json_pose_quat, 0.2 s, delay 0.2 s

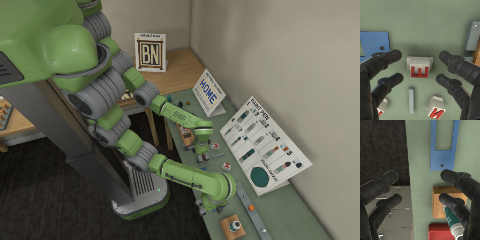R 348 -469 114, 0 0 -100, 100 -1 0, 55, tips 18 -36 147, 18 35 147, -18 35 146, -18 -35 147. L 415 -210 55, 0 0 -100, 2 100 0, 48, tips 18 32 146, 18 -32 146, -18 -32 147, -18 32 146. Base. Camera 177 -598 920, 20 59 -78, 94 -34 -1
{"right": {"position": [0.348, -0.469, 0.114], "rotation": [0.002, -0.711, -0.703, 0.000], "gripper": 0.055, "thumb": [0.018, -0.036, 0.147], "index": [0.018, 0.035, 0.147], "middle": [-0.018, 0.035, 0.146], "ring": [-0.018, -0.035, 0.147]}, "left": {"position": [0.415, -0.210, 0.055], "rotation": [0.000, 0.008, 1.000, 0.002], "gripper": 0.048, "thumb": [0.018, 0.032, 0.146], "index": [0.018, -0.032, 0.146], "middle": [-0.018, -0.032, 0.147], "ring": [-0.018, 0.032, 0.146]}, "base": [0.000, 0.000, 0.000]}

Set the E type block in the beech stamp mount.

{"right": {"gripper": 0.056, "thumb": [0.018, -0.037, 0.147], "index": [0.018, 0.036, 0.147], "middle": [-0.018, 0.035, 0.147]}, "left": {"position": [0.416, -0.210, 0.050]}}
